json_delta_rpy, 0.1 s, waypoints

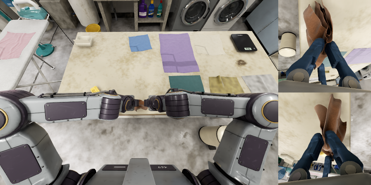R 349 -51 978, 26 24 -94, -96 0 -26, 3. L 349 30 978, 25 -24 -94, 97 0 26, 2. Base. Head 0 69. Camera 216 0 1480, 36 0 -93, 0 -100 0

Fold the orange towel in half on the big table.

{"right": {"position": {"x": -15.0, "y": 0.0, "z": 0.0}, "rotation": {"roll": 0.1, "pitch": -0.1, "yaw": 0.1}, "grip": 0.07}, "left": {"position": {"x": -15.0, "y": 0.0, "z": 0.0}, "rotation": {"roll": 0.0, "pitch": -0.2, "yaw": 0.1}, "grip": 0.00}, "base": {"forward": -0.1, "left": 0.0, "turn_left": 0.0}, "head": {"pan": 1.0, "tilt": 0.0}}
